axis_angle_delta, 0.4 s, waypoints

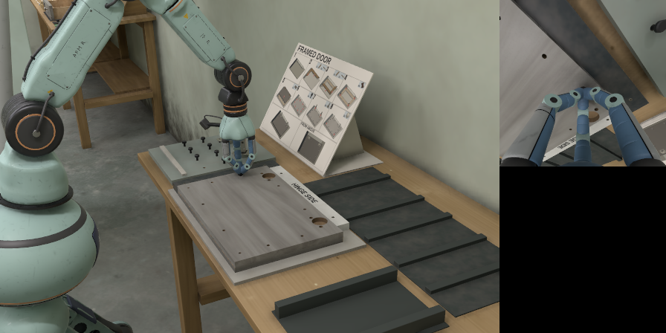R 448 11 42, 1 -1 -100, 97 26 1, 0, tips 0 -4 147, 5 4 146, -6 4 147. Base. Camera -71 -1340 699, 34 84 -41, 92 -40 -5

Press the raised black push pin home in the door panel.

position: -0.1 0.1 -1.0; rotation: 0.13 0.99 0.01 0.3; gripper: 0.0; thumb: 0.0 0.6 -0.3; index: -0.7 -0.5 -0.4; middle: 0.8 -0.5 -0.5
